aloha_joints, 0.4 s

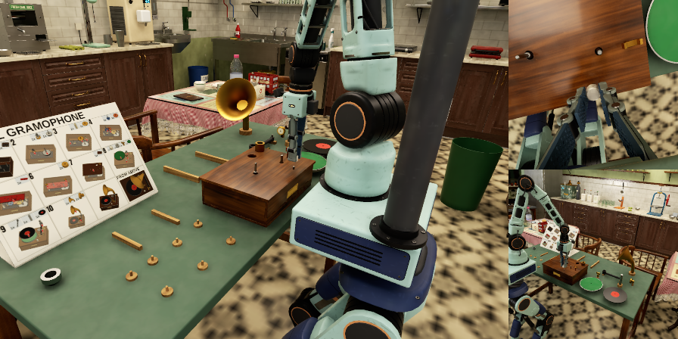R joints 22 10 -21 136 6 34 -48, 266 -213 147, 0 0 -100, -1 -100 0, 20. Torso joints 354. Base. Camera -114 664 530, 46 -78 -42, -85 -52 3
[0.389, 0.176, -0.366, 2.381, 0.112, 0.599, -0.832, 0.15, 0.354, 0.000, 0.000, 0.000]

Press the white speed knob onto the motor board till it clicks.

[0.402, 0.206, -0.358, 2.388, 0.135, 0.565, -0.857, 0.00, 0.354, 0.000, 0.000, 0.000]
